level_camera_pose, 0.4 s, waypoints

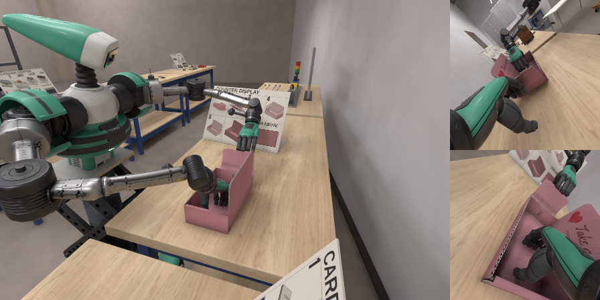R -43 480 590, 1 100 0, 40 -1 91, 57, tips 16 10 124, 21 82 126, 4 83 125, -13 84 122, -28 85 109. L 68 424 846, -7 97 -25, 30 26 92, 68, tips 15 -5 124, 21 -88 126, 4 -87 126, -12 -88 121, -28 -91 109. Base. Camera 497, 0 43 90, 100 1 0
R489620398501600500540499591057t500500500i500500500m500500500r500500500l500500500 L517606462493597475530526592068t500500500i500500500m500500500r500500500l500500500 B500500500

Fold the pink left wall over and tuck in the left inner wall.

R489624397500600501540499592058t500501500i500501499m501501501 L514601452492597475530526592055t500492500i500506500m500505500r500507500l500507500
